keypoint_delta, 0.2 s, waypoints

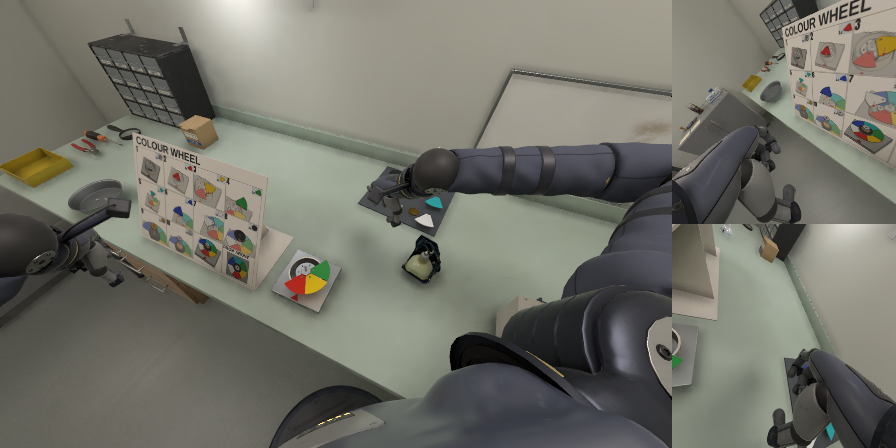R 114 454 414, 4 100 -1, -43 3 90, 30, tips 16 16 107, 16 79 108, 6 43 74, -10 40 66, -22 39 59. L -428 423 246, 0 100 0, 69 0 -72, 30, tips 16 -16 107, 16 -78 107, 6 -43 74, -10 -40 66, -21 -39 60. Head -24 50. Camera 603, 0 77 64, 100 0 0

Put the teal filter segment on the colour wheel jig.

R542499535488501500511500499t500500500i500500500m500500500r500500500l500500500 L500500500503500497497500504t500500500i500500500m500500500r500500500l500501499
